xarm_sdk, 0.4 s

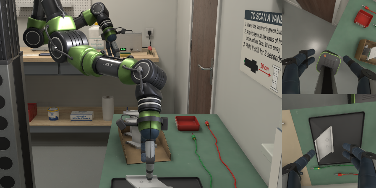R 431 -674 978, -1 1 -100, 9 100 1, 70, tips 0 -44 145, 12 43 147, -12 43 147. L 375 148 1121, 24 6 -97, 26 -97 0, 72, tips 0 45 146, 12 -44 147, -12 -44 147. Base. Camera 326 -1427 1397, 11 95 -28, 99 -11 0
right.set_servo_cartesian([430.7, -674.1, 978.1, 179.6, -0.3, 175.0])
right.set_gripper_position(471)
right.move_thumb(0.0, -44.3, 145.1)
right.move_index(11.5, 42.9, 146.5)
right.move_middle(-11.5, 42.6, 146.6)
left.set_servo_cartesian([374.9, 147.7, 1120.7, 179.9, -14.0, 14.9])
left.set_gripper_position(485)
left.move_thumb(0.0, 45.3, 145.8)
left.move_index(11.5, -43.6, 146.7)
left.move_middle(-11.5, -44.0, 146.8)
base.move(0.0, 0.0, 0.0)

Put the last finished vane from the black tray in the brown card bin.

right.set_servo_cartesian([429.6, -685.6, 977.1, 180.0, -0.2, 175.0])
right.set_gripper_position(474)
right.move_thumb(0.0, -44.4, 145.1)
right.move_index(11.5, 43.1, 146.5)
right.move_middle(-11.5, 43.7, 146.6)
left.set_servo_cartesian([374.8, 147.8, 1120.6, 180.0, -14.0, 14.8])
left.set_gripper_position(487)
left.move_thumb(0.0, 45.7, 146.0)
left.move_index(11.5, -44.3, 146.5)
left.move_middle(-11.5, -44.3, 146.8)
base.move(0.0, -0.1, 0.0)
